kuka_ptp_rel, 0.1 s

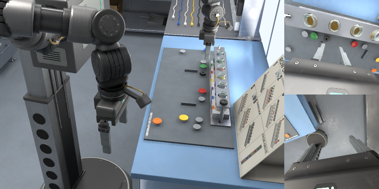R joints -18 124 19 117 -71 27 133, 394 -487 319, 0 0 -100, 0 -100 0, 110. L joints 102 41 -117 97 -70 7 -28, 537 334 140, 1 0 -100, 11 -99 0, 43. Torso joints 812. Base. Camera 651 -1112 915, -23 78 -58, 96 28 0

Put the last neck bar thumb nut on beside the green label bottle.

L: PTP_REL {A1 -0.58, A2 0.93, A3 0.29, A4 0.39, A5 -0.06, A6 -0.61, A7 3.20}
